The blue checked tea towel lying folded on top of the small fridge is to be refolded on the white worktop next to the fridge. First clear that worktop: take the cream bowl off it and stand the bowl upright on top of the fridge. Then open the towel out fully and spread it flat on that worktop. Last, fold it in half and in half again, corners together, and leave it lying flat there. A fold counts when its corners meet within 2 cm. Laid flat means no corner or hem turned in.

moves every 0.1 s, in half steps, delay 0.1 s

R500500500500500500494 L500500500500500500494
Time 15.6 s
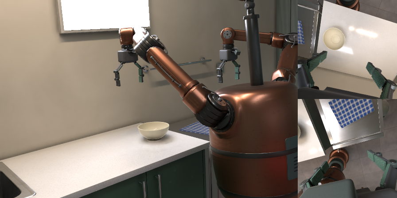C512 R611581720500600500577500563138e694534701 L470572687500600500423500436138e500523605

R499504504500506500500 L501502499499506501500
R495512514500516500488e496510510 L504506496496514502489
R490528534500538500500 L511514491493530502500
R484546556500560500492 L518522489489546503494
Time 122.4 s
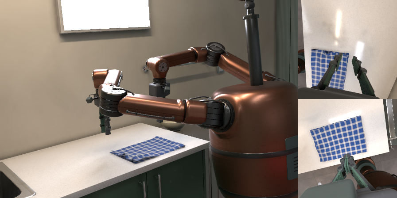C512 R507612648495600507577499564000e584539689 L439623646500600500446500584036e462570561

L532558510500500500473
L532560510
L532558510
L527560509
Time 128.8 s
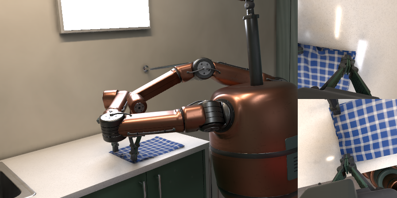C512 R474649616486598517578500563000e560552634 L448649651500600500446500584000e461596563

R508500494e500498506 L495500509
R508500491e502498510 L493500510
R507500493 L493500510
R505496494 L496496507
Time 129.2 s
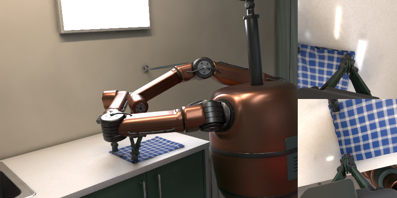C512 R475649615486598517578500563000e560552634 L447649652500600500447500585000e461596565

R504488496 L499488504
R503474497 L499474501
R503456500 L499456501
R510442507500500500512 L496442499500500500512
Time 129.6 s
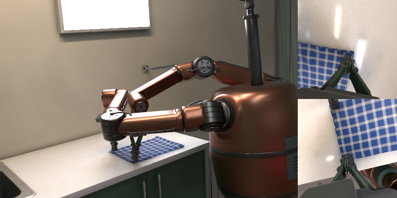C512 R475646614486598517578500563000e560551634 L446647653500600500447500585000e461595566

R528432520 L490436493
R547432537499500499522 L482434487500500500522e498456496
R571432556497500497500 L474436479e499452486
R585432570496500496519 L468434473500500500519e500448479
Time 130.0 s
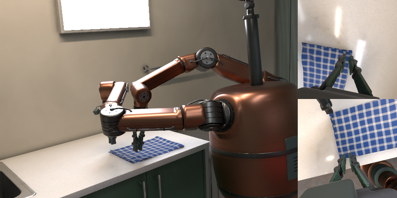C512 R480635618486598517578501563018e565542638 L444636651500600500447500585018e461590566

R596430576496500496500e576402574 L463436469e501454482
R597432578494500495515e581414577 L463436469500500500515e502452483
R597432578e586422575 L462438468e504448484
R596432579495500493513e587434574 L463438469499500501514e506446484
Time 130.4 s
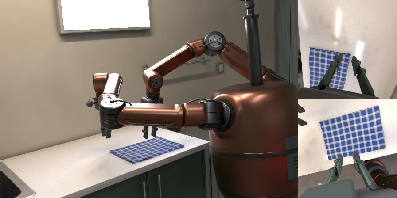C512 R496623631487598514578501563040e577525650 L438625646500600500447500585040e461582563

R597432578495500493500e590440571 L463438469e505454488
R588438572495500493500e585452564 L466442472e505464491
R571452556 L472454477500500500500e504474496
R547468540 L481470485e505476494
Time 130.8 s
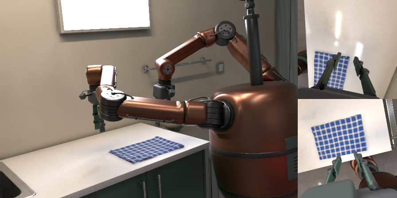C512 R512612644489599511577501563050e593513663 L431615641500600500447500585051e462574561

R525484520 L491484492e503484497
R510494509 Le500496500
hold
L500500500
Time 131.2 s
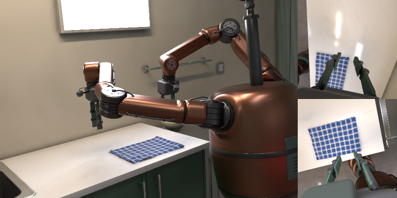C512 R516609648490599511577501563050e599511667 L429612639500600500447500585051e462571560

hold
hold
hold
hold
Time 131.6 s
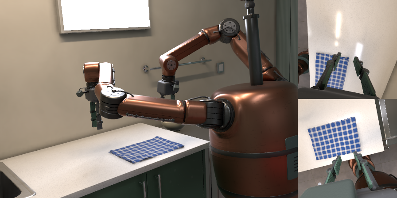C512 R516609648491599511577500563050e599510667 L429612639500600500447500585051e462571560

hold
hold
hold
hold
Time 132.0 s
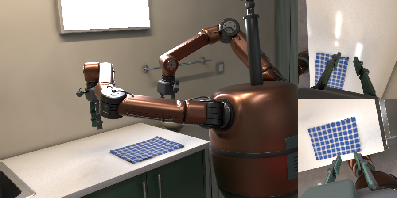C512 R516609648491599511577500563050e599510667 L429612639500600500447500585051e462571560

hold
hold
hold
hold
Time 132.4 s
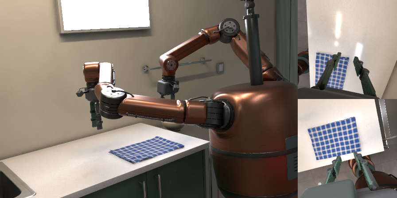C512 R516609648491599511577500563050e599510667 L429612639500600500447500585051e462571560

done
